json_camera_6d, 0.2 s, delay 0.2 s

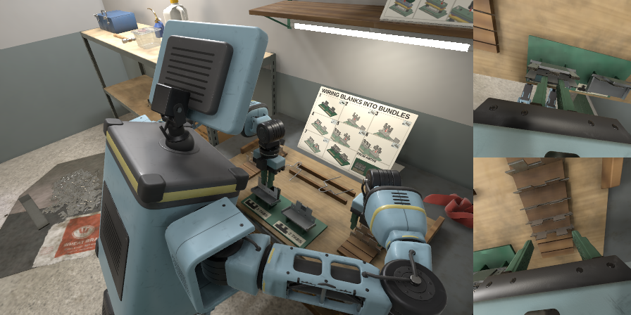R 395 230 843, 9 79 60, 65 41 -64, 77. L 111 91 1011, 0 85 53, 64 41 -65, 19. Base. Camera 800, -10 -80 -60
{"right": {"position": [0.395, 0.230, 0.843], "rotation": [0.756, -0.447, 0.478, 0.648, 0.411, -0.641], "gripper": 0.077}, "left": {"position": [0.111, 0.091, 1.011], "rotation": [0.766, -0.346, 0.541, 0.642, 0.407, -0.650], "gripper": 0.019}, "base": [0.000, 0.000, 0.000]}

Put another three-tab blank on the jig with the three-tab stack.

{"right": {"position": [0.395, 0.241, 0.850], "rotation": [0.756, -0.451, 0.475, 0.648, 0.407, -0.644], "gripper": 0.077}, "left": {"position": [0.112, 0.098, 1.017], "rotation": [0.769, -0.341, 0.541, 0.640, 0.411, -0.650], "gripper": 0.000}, "base": [0.000, 0.000, 0.000]}
